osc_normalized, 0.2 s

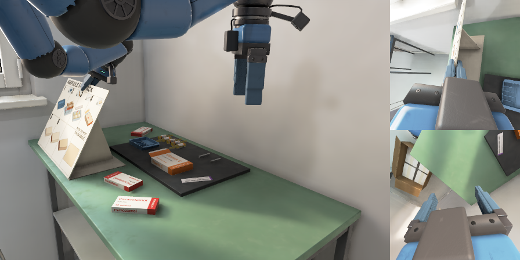R 578 72 319, 0 0 -100, 22 97 0, 94. L 249 696 254, -58 43 -69, 82 33 -48, 7. Base. Camera 318 -436 405, 28 92 -28, 96 -29 2

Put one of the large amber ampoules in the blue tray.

[0.000, 0.000, 0.000, 0.000, 0.000, 0.000, -1.00, -0.053, -0.020, 0.030, 0.000, 0.000, 0.000, 1.00, 0.000, 0.000, 0.000]
